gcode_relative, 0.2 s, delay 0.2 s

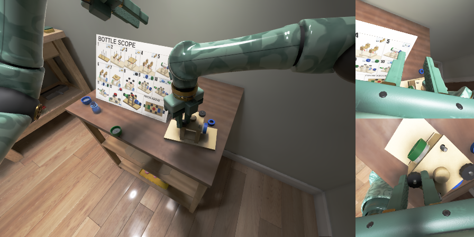R 514 0 873, 1 -1 -100, 63 -78 1, 22. L 657 133 1128, 51 -61 -60, -52 -78 35, 32. Base. Head 3 48. Camera 214 4 1221, 67 3 -74, 5 -100 0

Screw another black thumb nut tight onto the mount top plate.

T1 G91 G1 X0.0 Y-0.1 Z0.0 A0.4 B0.0 C-0.3 S36.4
